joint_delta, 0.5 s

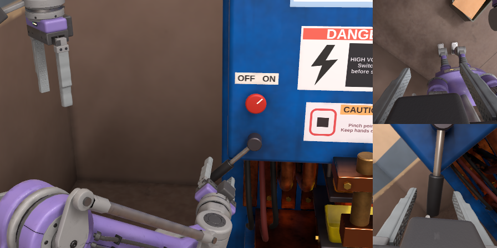R joints -12 26 121 99 33 -58, 646 102 1084, 71 71 0, 50 -50 -71, 58. L joints -3 2 32 0 83 3, 310 164 1342, 0 0 -100, 0 -100 0, 80. Torso joints 294. Camera -74 -723 1695, 55 72 -41, 79 -61 -2

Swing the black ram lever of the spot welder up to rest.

R500500500500500500484
